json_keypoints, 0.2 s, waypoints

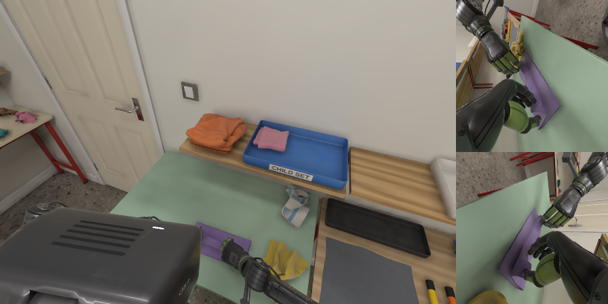R 400 -22 47, 64 2 -77, -3 100 0, 31, tips 15 24 124, 21 69 125, 4 70 125, -12 70 122, -27 72 109. L 398 169 44, 61 2 -79, -2 100 1, 26, tips 15 -26 125, 21 -68 125, 4 -67 125, -13 -68 121, -27 -70 109. Base. Camera 28 -136 923, 69 28 -67, 37 -93 0
{"right": {"points": [322.6, -24.2, 138.6, 400.4, -47.1, 46.6, 398.9, 3.7, 46.8], "thumb": [14.9, 23.7, 124.2], "index": [20.9, 69.2, 125.2], "middle": [4.0, 69.9, 125.3], "ring": [-12.4, 69.8, 121.7], "little": [-27.1, 71.6, 109.2]}, "left": {"points": [323.9, 166.2, 138.9, 397.1, 192.1, 44.6, 398.2, 145.9, 44.1], "thumb": [15.0, -26.2, 124.6], "index": [21.2, -67.5, 125.3], "middle": [4.2, -67.4, 125.5], "ring": [-12.6, -67.6, 121.5], "little": [-27.4, -70.2, 108.9]}, "base": [0.0, 0.0, 0.000]}

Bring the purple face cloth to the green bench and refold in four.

{"right": {"points": [317.7, -26.7, 153.5, 390.7, -50.3, 57.8, 389.2, 0.8, 57.7], "thumb": [14.9, 23.8, 124.2], "index": [20.8, 69.9, 125.1], "middle": [4.1, 70.1, 125.0], "ring": [-12.6, 70.3, 121.9], "little": [-27.0, 71.8, 109.2]}, "left": {"points": [317.9, 169.0, 152.7, 387.2, 195.0, 55.4, 388.6, 148.9, 55.1], "thumb": [14.8, -25.5, 124.3], "index": [21.2, -67.4, 125.3], "middle": [4.3, -68.2, 125.4], "ring": [-12.8, -68.2, 121.3], "little": [-27.4, -70.3, 108.8]}, "base": [0.0, -0.1, 0.000]}
